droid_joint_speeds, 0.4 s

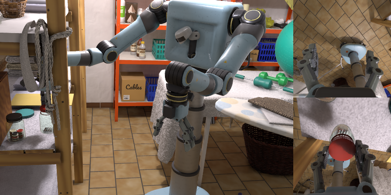R joints 48 21 46 14 -95 -164, 583 -454 119, 0 0 -100, -51 -86 0, 61. L joints 53 0 61 0 -113 0, 615 241 229, 0 0 -100, 0 -100 0, 104. Torso joints 605. Camera 1371 669 731, -75 -54 -38, -60 80 6

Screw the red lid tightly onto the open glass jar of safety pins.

[0.03, -0.01, -0.14, -0.02, 0.10, -0.02, 0.62, 0.01, 0.00, -0.02, 0.00, 0.01, 0.00, 0.00, 0.000]
